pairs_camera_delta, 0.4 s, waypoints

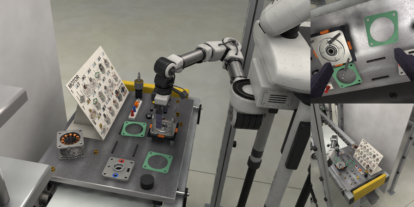R 28 53 1327, -4 83 56, -24 54 -81, 110. Base. Camera 965, 3 -83 -56

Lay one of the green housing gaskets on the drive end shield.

position x=-15 y=+122 z=+0 rotation rx=-0.7 ry=+1.5 rz=+0.8 | base forward=+0 left=+0 turn_left=+0.0
